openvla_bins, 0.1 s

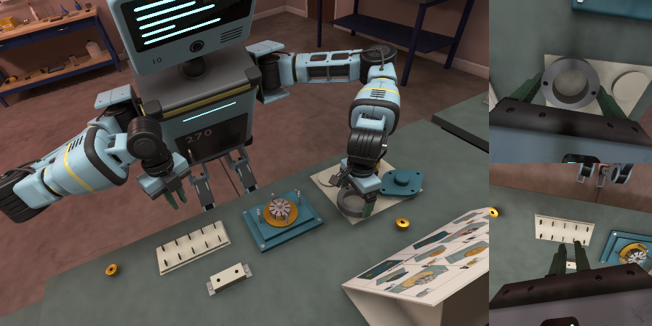R -171 99 688, 17 73 67, 70 -56 44, 16. L 320 105 769, 16 72 67, -27 -62 74, 99. Base. Camera 676, -16 -73 -67

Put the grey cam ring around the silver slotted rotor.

128 128 128 128 128 128 38 127 124 124 128 128 128 206 128 128 128
